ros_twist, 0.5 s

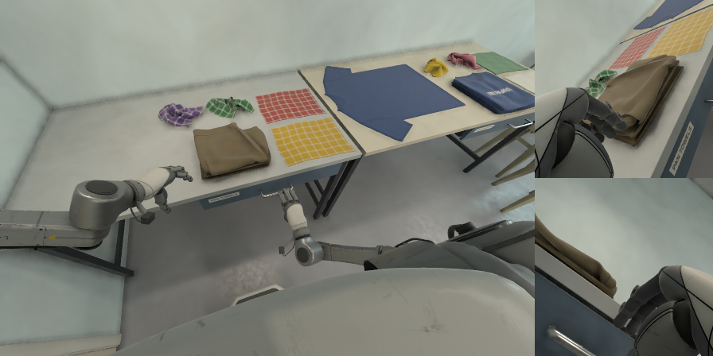R 492 -202 746, 88 -1 -47, 47 -1 88, 35, tips 14 25 134, 25 75 135, 6 78 135, -11 77 131. L 512 149 932, 14 -10 -98, -80 58 -17, 97, tips 9 5 133, 25 -107 135, 6 -107 135, -12 -108 131. Base. Head -17 54. Camera 123 -21 1469, 55 -17 -82, -30 -96 0

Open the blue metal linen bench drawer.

right_twist: {linear: {x: 0.023, y: 0.004, z: -0.012}, angular: {x: 0.00, y: 0.00, z: 0.00}}
right_gripper: {position: 0.034}
right_thumb: {thumb_x: 0.001, thumb_y: 0.002, thumb_z: -0.001}
right_index: {index_x: 0.000, index_y: 0.003, index_z: 0.000}
right_middle: {middle_x: 0.000, middle_y: -0.006, middle_z: 0.001}
right_ring: {ring_x: 0.000, ring_y: 0.000, ring_z: 0.000}
left_twist: {linear: {x: 0.000, y: 0.000, z: 0.000}, angular: {x: 0.00, y: 0.00, z: 0.00}}
left_gripper: {position: 0.096}
left_thumb: {thumb_x: 0.000, thumb_y: 0.000, thumb_z: 0.000}
left_index: {index_x: 0.000, index_y: 0.000, index_z: 0.000}
left_middle: {middle_x: 0.000, middle_y: 0.000, middle_z: 0.000}
left_ring: {ring_x: 0.000, ring_y: 0.000, ring_z: 0.000}
cmd_vel: {linear: {x: 0.000, y: 0.000}, angular: {z: 0.000}}
head: {pan: 0.00, tilt: 0.00}
